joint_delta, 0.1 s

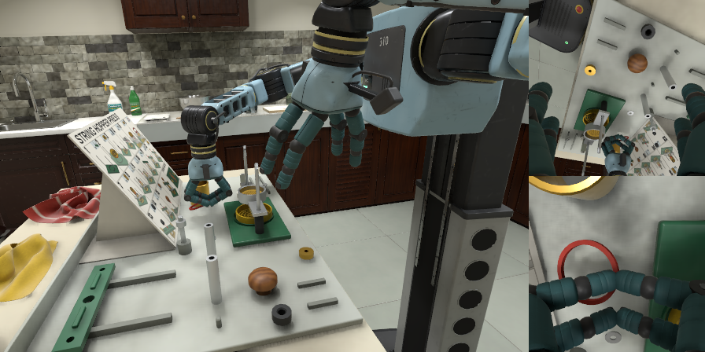R joints 74 15 -90 72 -104 81 49, 516 -40 45, 0 0 -100, -99 -17 0, 0, tips 18 -6 109, 19 5 108, -19 6 109, -19 -7 109. L joints 98 100 -80 143 -73 87 75, 314 279 250, 13 -22 -97, 85 52 0, 112, tips 18 66 131, 19 -66 131, -19 -66 131, -19 66 131. Torso joints 756. Base. Camera 398 680 377, -3 -94 -34, -100 5 -4

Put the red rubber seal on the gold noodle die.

R522497513499515525496500t500501499i500498499m500497498r500503498 Lt500500500i500501500m500501500r500499500 B500500500
